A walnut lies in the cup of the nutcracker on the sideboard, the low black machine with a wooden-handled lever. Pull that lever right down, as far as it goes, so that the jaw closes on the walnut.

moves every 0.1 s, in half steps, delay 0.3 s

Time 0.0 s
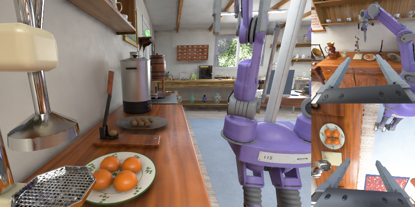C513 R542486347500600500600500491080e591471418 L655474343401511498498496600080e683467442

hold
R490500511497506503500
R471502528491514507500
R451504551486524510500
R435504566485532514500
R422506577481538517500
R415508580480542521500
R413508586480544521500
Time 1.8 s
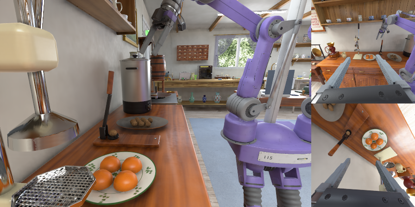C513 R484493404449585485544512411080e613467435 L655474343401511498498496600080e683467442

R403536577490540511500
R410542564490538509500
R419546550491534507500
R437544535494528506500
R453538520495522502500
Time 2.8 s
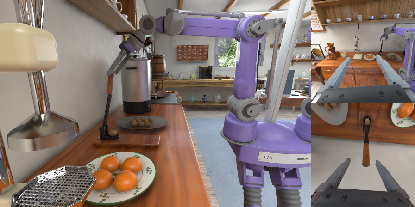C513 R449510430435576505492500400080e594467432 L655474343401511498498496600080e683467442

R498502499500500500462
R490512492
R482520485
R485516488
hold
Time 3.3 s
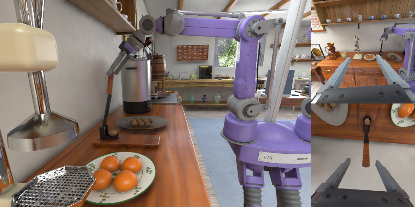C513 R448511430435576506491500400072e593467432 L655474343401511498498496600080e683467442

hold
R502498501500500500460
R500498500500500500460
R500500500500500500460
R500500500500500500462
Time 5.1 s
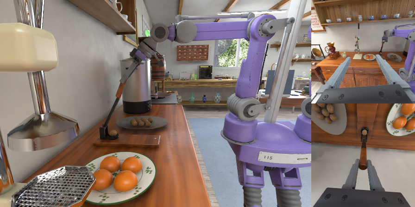C513 R463520426436577506490500400024e606467433 L655474342401511498498496600080e683467442

R570582495499500491500
R561588496
R554592496500500494500
R544594496500500494500
R535592497
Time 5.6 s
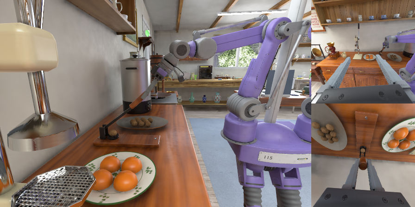C513 R484538424439579505491500400024e623469436 L655474342401511498498496600080e683467442

R526586498
R520580498
R513570500
R508560501
R504548501
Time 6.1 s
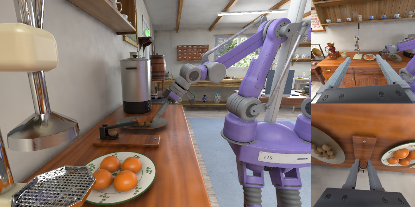C513 R496565423440580505491500400024e620468438 L655474342401511498498496600080e683467442

R502540501
R502536501
R502534501
R502528501
R500524500
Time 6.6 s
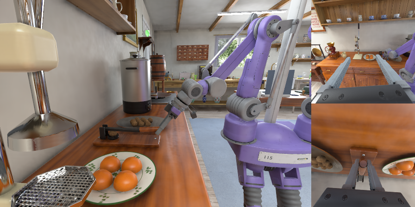C513 R497577423440580505491500400024e610467435 L655474342401511498498496600080e683467442

hold
hold
hold
hold
R500486500
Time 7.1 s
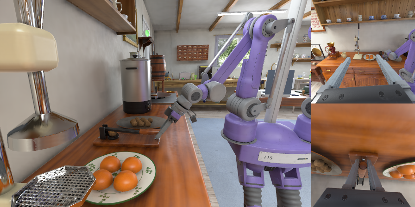C513 R497581423441580505491500400024e605467434 L655474343401511498498496600080e683467442

R500464500499500497520
R500470500
hold
hold
hold
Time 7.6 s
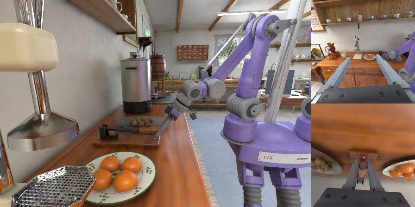C513 R497577423442582505491500400024e610467435 L655474343401511498498496600080e683467442

hold
R500494500500500500536
R504472501
R508450501
R511438500
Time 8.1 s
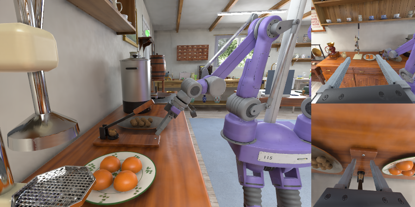C513 R497576423442581505491500400044e612467435 L655474343401511498498496600080e683467442

R511440500
R507464498
R503488499
hold
hold
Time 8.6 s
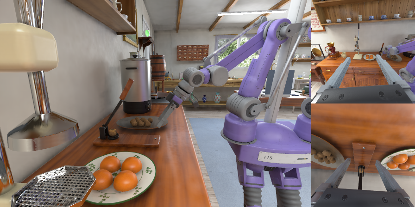C513 R499564423442582505491500400080e625469439 L655474343401511498498496600080e683467442

hold
hold
hold
hold
hold
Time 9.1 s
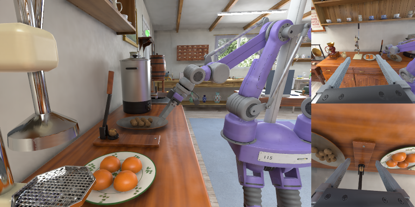C513 R500562423442581505491500400080e627470440 L655474343401511498498496600080e683467442

hold
hold
hold
hold
hold
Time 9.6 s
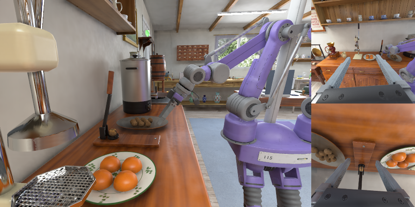C513 R500562423442581505491500400080e627470440 L655474343401511498498496600080e683467442

hold
hold
hold
hold
hold
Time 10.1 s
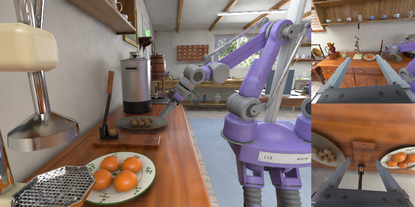C513 R500562423442581505491500400080e627470440 L655474343401511498498496600080e683467442

done
